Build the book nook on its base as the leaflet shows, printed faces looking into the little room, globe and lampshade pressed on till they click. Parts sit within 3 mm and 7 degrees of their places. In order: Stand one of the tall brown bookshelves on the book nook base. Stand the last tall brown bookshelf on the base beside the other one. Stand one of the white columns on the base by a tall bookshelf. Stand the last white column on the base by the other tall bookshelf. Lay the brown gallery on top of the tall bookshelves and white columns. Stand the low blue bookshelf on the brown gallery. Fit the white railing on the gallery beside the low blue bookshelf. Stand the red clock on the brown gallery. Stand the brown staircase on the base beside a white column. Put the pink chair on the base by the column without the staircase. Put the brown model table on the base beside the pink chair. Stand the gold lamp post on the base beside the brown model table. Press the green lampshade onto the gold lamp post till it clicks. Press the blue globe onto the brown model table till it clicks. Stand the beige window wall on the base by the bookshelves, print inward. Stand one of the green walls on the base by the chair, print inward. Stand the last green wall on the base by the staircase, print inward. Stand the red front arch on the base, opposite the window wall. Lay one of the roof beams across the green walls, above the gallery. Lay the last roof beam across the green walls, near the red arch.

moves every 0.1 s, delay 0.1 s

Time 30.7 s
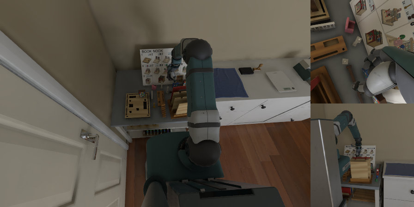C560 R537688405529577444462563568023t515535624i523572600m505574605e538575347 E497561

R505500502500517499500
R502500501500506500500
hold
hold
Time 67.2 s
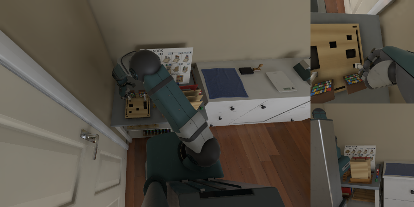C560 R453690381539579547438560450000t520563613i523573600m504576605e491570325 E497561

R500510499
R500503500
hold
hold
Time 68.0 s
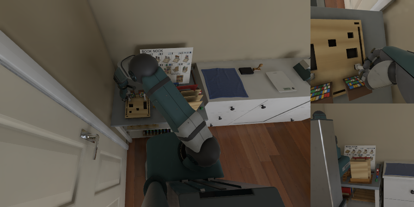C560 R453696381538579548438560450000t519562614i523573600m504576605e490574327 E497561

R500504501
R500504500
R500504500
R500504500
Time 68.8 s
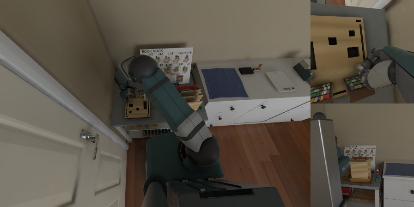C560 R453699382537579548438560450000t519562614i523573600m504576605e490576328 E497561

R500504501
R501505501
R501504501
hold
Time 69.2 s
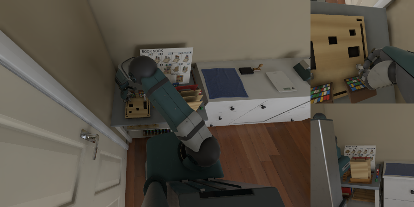C560 R453700382538579548438560449000t519562614i523573600m504576605e489577328 E497561

hold
Rt499490506
Rt500489506
Rt501489506
Rt499489505m500501500
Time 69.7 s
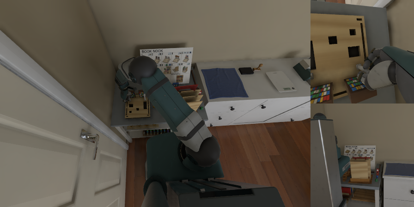C560 R453701382537579548438560450003t518556618i523573600m504575604e489578328 E497561

Rt497490504
Rt497491503
hold
hold
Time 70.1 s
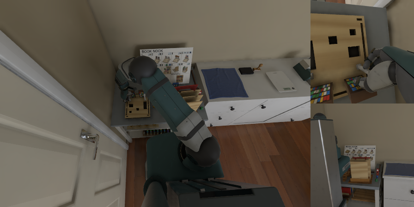C560 R453701382537579548438560450015t517544623i523573600m504576604e489578328 E497561

Rt499499500
hold
hold
R495500496500499500500t499499500
R491499493500498500500
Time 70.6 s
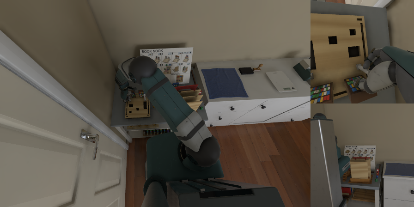C560 R453701382537579548438560450018t516542624i523573600m504576604e489578328 E497561

R493495494
R498490498t500498501
R500486500
R500484500t500498500
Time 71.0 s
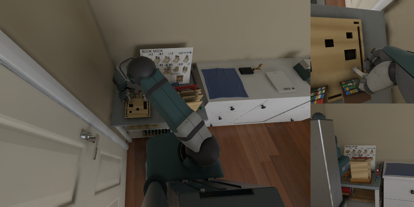C560 R450698380537579549439560448019t515540624i523573600m504576604e488576327 E497561

R500479499t500499500
R500473500
R500468500
R501467500
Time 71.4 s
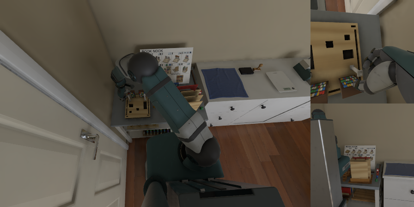C560 R450689380536579549439560448021t515539624i523573600m504576604e491570324 E497561

R501478500
hold
hold
hold
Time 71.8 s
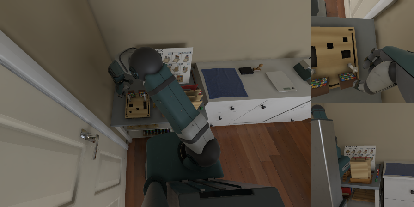C560 R450680380536579549439560448021t515538624i523573600m504576604e493564322 E497561

hold
Rt500494501i500503508m500501502
Rt499479503i499512520m500504506
Rt500462502i498527523m500518517
Rt500458498i498527515m500525518
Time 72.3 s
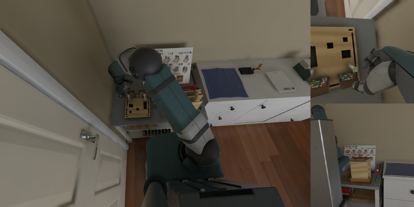C560 R450680380537579549439560448030t515532626i523577610m504577607e493565322 E497561

Rt501468496i499518504m500524513
Rm500514504
Ri500501500
hold
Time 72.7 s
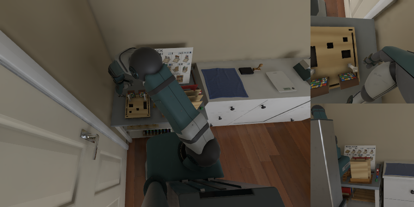C560 R450680380537579549439560448096t515490624i521604625m504605625e493565322 E497561

Ri501509497m500506500
hold
Ri501507497
Ri501506497
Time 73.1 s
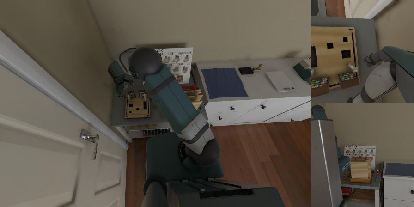C560 R450680380537579549439560448096t515488623i522609623m504610625e493565322 E497561

Ri501506497
Ri501506497
Ri501506497
Ri501506497
Ri500506497
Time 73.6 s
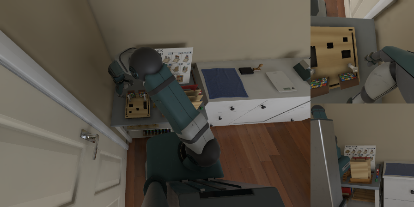C560 R450680380537579549439560448096t515488623i523615620m504611625e493565322 E497561

Ri500506497
Ri500506497
Ri501506496
Ri501506496
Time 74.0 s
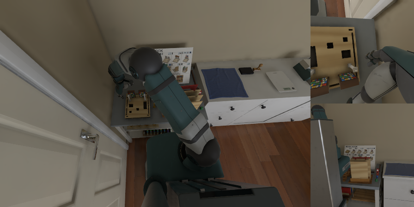C560 R450680380537579549439560448096t515488623i524623616m504611625e493565322 E497561

R501499501500501500500i501505496
R504495507499507500500i500505496
R508493515499514500500i500505496
R513497522498522501500
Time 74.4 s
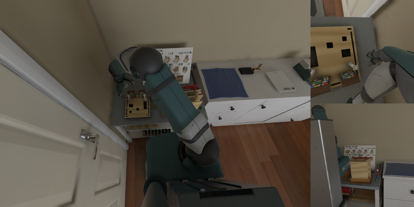C560 R451679382540580546435560453096t515488623i524625614m504612625e493565323 E497561

R515501527498528501500
R515505529498530501500i500505496
R514507530498530501500
R513507530498530501500
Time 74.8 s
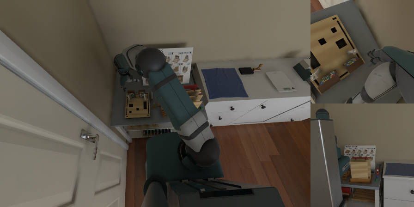C560 R458680393553581523420558481096t515488623i524629612m504612625e496570329 E497561

R512507530498530501500
R511507530499530501500i501502499
R510507529499530501500
R510507526499530501500i500500499
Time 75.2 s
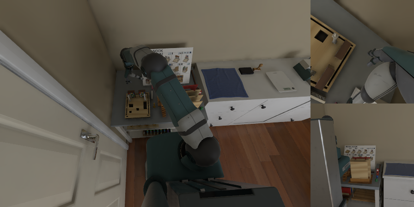C560 R463683405556582494419556517096t515488623i524631610m504612625e499582338 E497561

R510507522499530501500i500499501
R511507515499530501500
R513507510499530501500
R514507503499530501500
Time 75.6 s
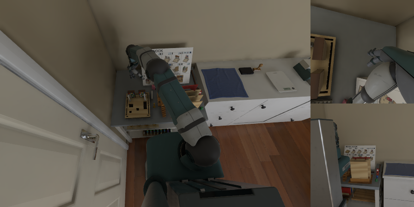C560 R467686412546583468435556551096t515488623i524631610m504612625e502594344 E497561

R516507498499530501500
R518506491499530501500
R520506484499530501500
R522506478499530501500
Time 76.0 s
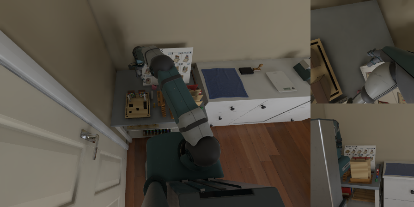C560 R474689409525582449463557574096t515488623i524630611m504612625e507590345 E497561

R524507474498530500500
R525507472498531500500
R525506471499530500500
R525506472499530500500
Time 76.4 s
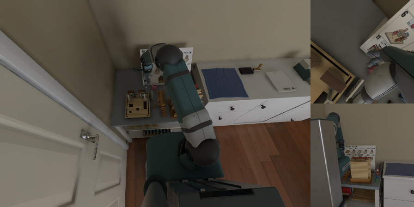C560 R483692398499581442500558581096t515488623i524630611m504612625e512577342 E497561

R525507474498530500500
R524508477498530500500
R523510479499528500500
R519513483499522500500
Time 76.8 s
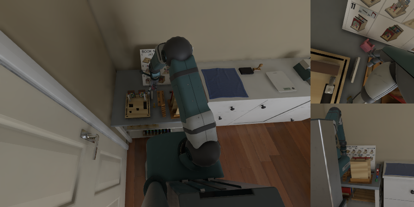C560 R493696387473580447536560572096t515488623i524630611m504612625e517568339 E497561

R514514489499516500500
R507509495499508500500
hold
R500500500500500500500
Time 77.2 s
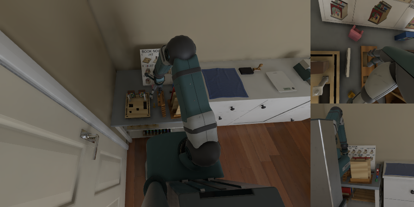C560 R498700383463580453549560563096t515488623i524630611m504612625e520567340 E497561

hold
R500501500500499500500
R501508499500496500500
R503515497500493500500
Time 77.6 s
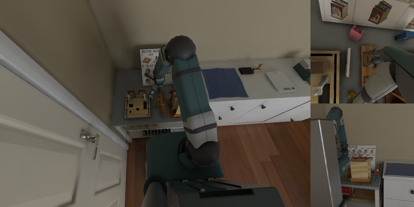C560 R498701383463580452549560563096t515488623i524630611m504612625e520568340 E497561

R503516497500494500500
R501514498500496500500
R500511499
R500508500
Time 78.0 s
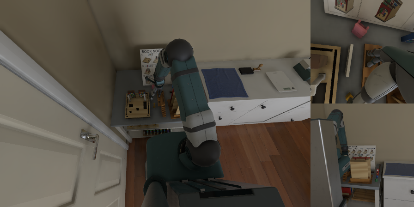C560 R499707382467580449543560567096t515488623i524630611m504612625e520572342 E497561

R500504500
hold
Rm501502499
hold
R500501500500501500500m501503498
R499501501500504500500m502503498
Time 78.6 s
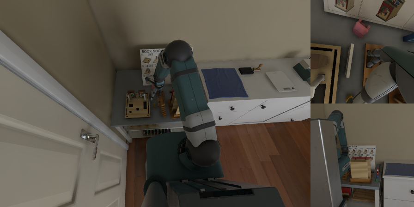C560 R499709382467580450543560567096t515488623i524630611m504611625e519574343 E497561

R499501503500508500500m501504499
R500500505500512500500m501504500
R501500506500515500500m499503501
R501501506499517500500m498502501
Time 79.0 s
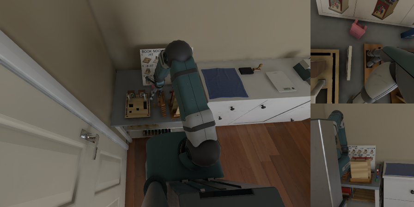C560 R498709383462580454551560562096t515488623i524630611m505611624e520574343 E497561

R501501507499518500500i499504496m497502501
R502502507500519500500i498505495
R503502506500519500500i496505496m499503500
R503502506499519500500i495505495m502504499
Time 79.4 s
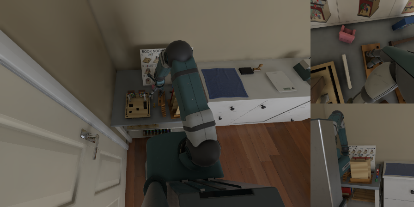C560 R498708387451580466565560546096t515488623i526628612m502611626e520574344 E497561

R503502506499519500500i494505495m505504498
R504502506500519500500i493505495m507503497
R505502506500519500500i494507494m509501497
R505502505500518500500i495506495m509498499
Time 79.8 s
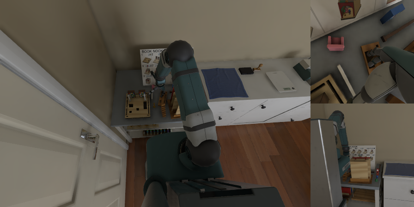C560 R499708390443580480575560526096t515488623i523629610m503614624e521574344 E497561

R504502505500516500500i498502499m506494502
R503501504500513500500i500499501m501492504
R503501502500510500500i502497503m497494505
R501501501500506500500i502498501m493494504
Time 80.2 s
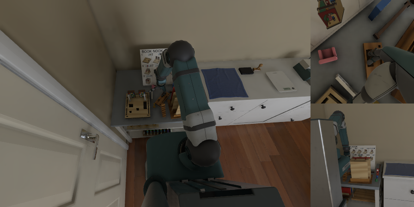C560 R501708393440580494579560509096t515488623i523630610m509613623e522575344 E497561

Ri503501500m492494504
Ri502503497m492497502
Ri501504497m493501499
R499501500500501500500i499504497m497507496
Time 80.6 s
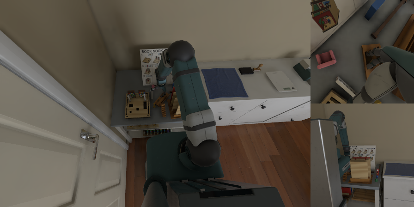C560 R501709393440580497580560504096t515488623i526629612m501606628e522575344 E497561

R499501501500503500500i498502499m502506496
R500501502500505500500i498502499m508506496
R500501502500506500500i497501499m508507496
R500500503500506500500i497500500m509507497
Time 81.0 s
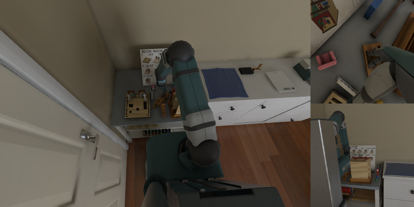C560 R501709394440580499580560501096t515488623i525631610m501610624e522575344 E497561

R500500503500506500500i498504497m508506499
R500501503500506500500i499505495m505499502
R500501502500504500500i500505496m501494505
Ri500505496m497494505
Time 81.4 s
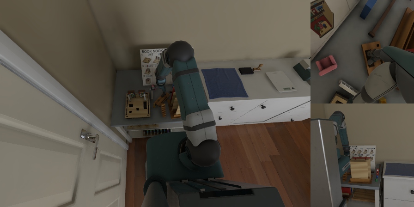C560 R501708396440580504580560494096t515488623i524630611m508616622e521575345 E497561

Rm494494504
Ri500505496m492491504
R498503499i500505495m492488503
R498502499m494487502
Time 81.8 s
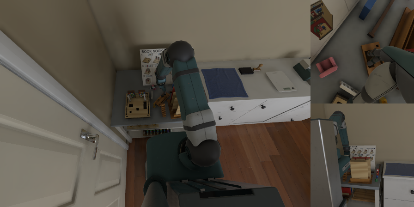C560 R501708396440580505580560493096t515488623i524630611m504614625e521575345 E497561

R499500499m498491501
Ri501505495m504500498
R500499500i503505496m508506496
R499500501500501500500i504505496m508508496
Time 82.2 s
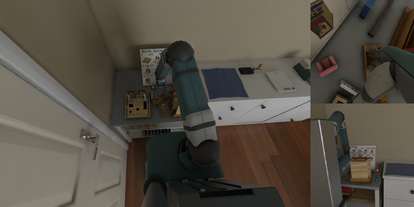C560 R501708395440580505580560493096t515488623i523631610m500605626e521575344 E497561

R498500501500502500500i503505495m507509497
R498500501500502500500i500499500m502506500
R498500501500502500500i498498502m498501502
Rm496498502
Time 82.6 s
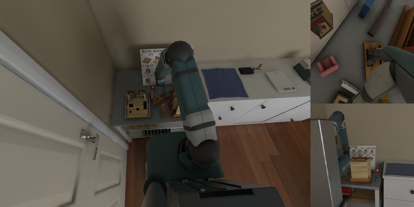C560 R500708396440580507579560491096t515488623i527634607m508615623e521575344 E497561

Ri499500500m494494503
R500500500i499499501m494492503
Rm495491502
Rm499497500
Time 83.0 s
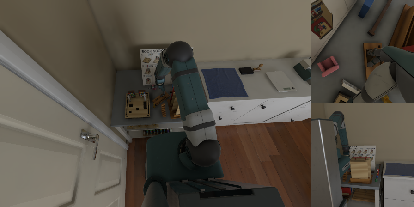C560 R500708396440580507579560490096t515488623i525632609m502611626e521575344 E497561

Rm503503498
Rm507508497
Rm504505498
R500499498500495500500m501502500
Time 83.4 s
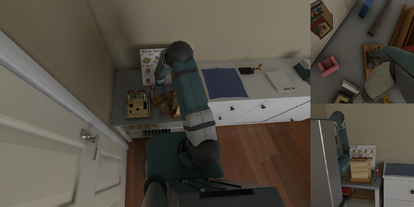C560 R500708396440580507579560490096t515488623i524631610m503610625e521575344 E497561

R500497496500492500500m499499501
R500493497500494500500
R500490499
R500487500
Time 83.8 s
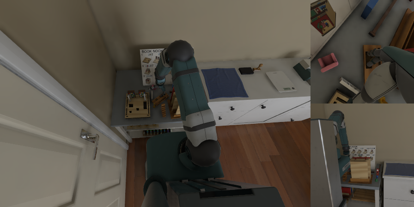C560 R500707395440580502580560497096t515488623i524631610m505612625e521574344 E497561

R500486500
R500491500
hold
hold
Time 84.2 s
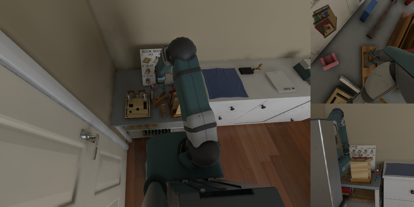C560 R500702395440580502580560497096t515488623i524631610m505611625e521570342 E497561

Ri500499500
R500499500i499496503m499492501
Ri495488508m499468496
R500500500i493481511m501439472
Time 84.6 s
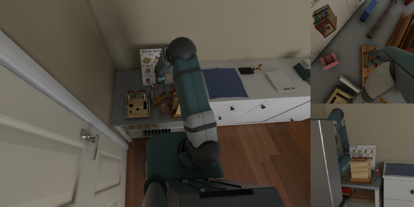C560 R500701395440580502580560497096t515488623i524629611m504610625e521570342 E497561

Ri493479510m502443455
Ri496486506m504467459
hold
Rm500497493
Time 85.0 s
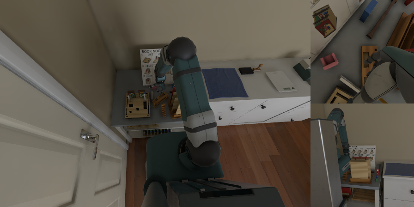C560 R500701395440580502580560497073t515488623i516607623m506545585e522570342 E497561

Rm500499494
Rm500500495
R500499500501499500500t500509501i500490502
R501495499503493501500i500488502
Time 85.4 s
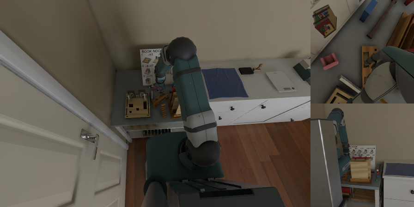C560 R500701395440580502580560497071t515488623i516606623m506543575e522570342 E497561

R503492499504487501500t500508501
R505495499506480501500t500506500i500494500
R505499498508474500500t500503500i500499500
R504501498510472499500t500509501i500492501m500500499
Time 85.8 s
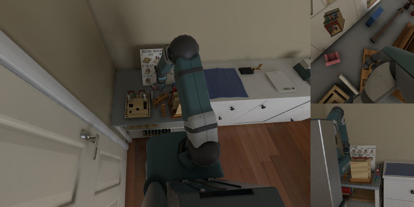C560 R501699394439579496578561516056t516498624i516594625m506544574e523567341 E497561

R504503497510471498500t500502500i500498500m500500501
R504504497510471497500t500508501i500491501m500500499
R504504497510472496500t500499500i500502500m500500501
R504503497510473495500i499503500
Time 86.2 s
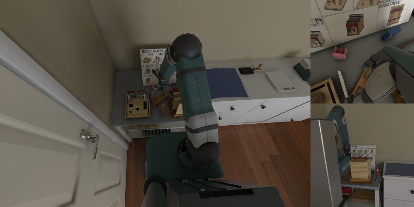C560 R503700393447583482563553556047t516504625i516588626m506544574e525566340 E497561

R503503497510473494500
R502503497510473494500
R502503496511473493500
R502503496511473492500
